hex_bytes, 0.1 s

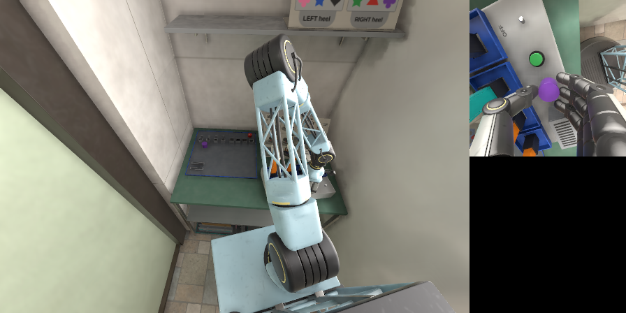R 399 833 487, 4 100 0, -29 1 -96, 37, tips 0 -30 176, 30 24 177, 0 31 179, -30 25 177. Base. Camera 951, 0 77 64, 100 0 0

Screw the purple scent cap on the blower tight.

8018017F2800800800C2080080080080080080080081B801800800800800800800
